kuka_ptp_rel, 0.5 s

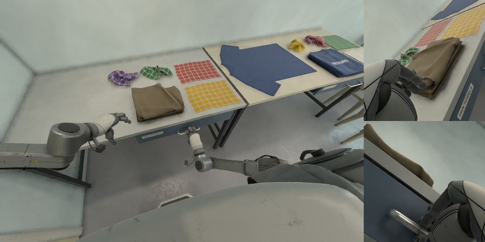R joints 10 29 -62 64 -100 -67 147, 549 -192 714, 88 -1 -47, 47 -1 88, 0, tips 17 38 133, 23 51 134, 6 50 133, -11 53 131. L joints 77 68 -119 130 -12 -39 104, 512 148 932, 14 -10 -98, -80 58 -17, 97, tips 9 5 133, 25 -107 135, 6 -107 135, -12 -108 131. Torso joints 780. Base. Head -17 54. Camera 126 -21 1468, 55 -17 -82, -30 -96 0

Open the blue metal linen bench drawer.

R: PTP_REL {A1 -2.46, A2 0.94, A3 -0.48, A4 2.72, A5 -0.70, A6 -1.46, A7 -1.15}
R: SET_index({index_x 0.1, index_y 1.0, index_z 0.3})
L: PTP_REL {A1 -0.01, A2 -0.01, A3 0.01, A4 -0.05, A5 0.01, A6 0.05, A7 0.01}
L: GRIP(96.4)
